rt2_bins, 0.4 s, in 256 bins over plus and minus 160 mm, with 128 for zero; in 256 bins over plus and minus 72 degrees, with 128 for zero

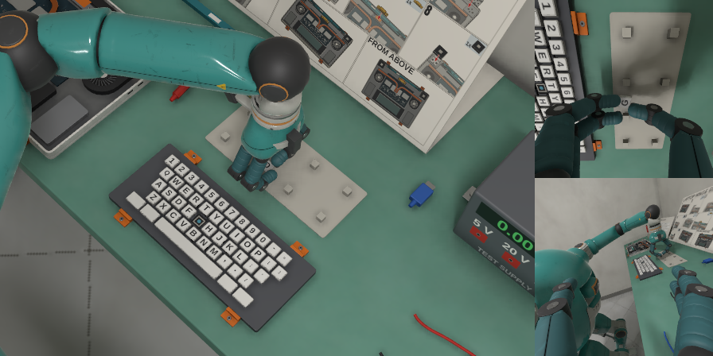R 347 -253 204, 3 99 -10, 95 -6 -31, 126, tips 0 -75 146, 12 74 147, -12 74 147. L 550 155 26, 1 -1 -100, 100 -7 1, 7, tips 0 14 130, 12 -12 131, -12 -8 130. Base. Camera 72 -194 1083, 39 28 -88, 66 -75 5

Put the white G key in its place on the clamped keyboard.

0 128 128 128 128 128 128 0 128 128 128 128 128 128 128 128 128 116 132 130 129 128 83 255 128 127 127 128 128 128 128 128 128 128 128 128
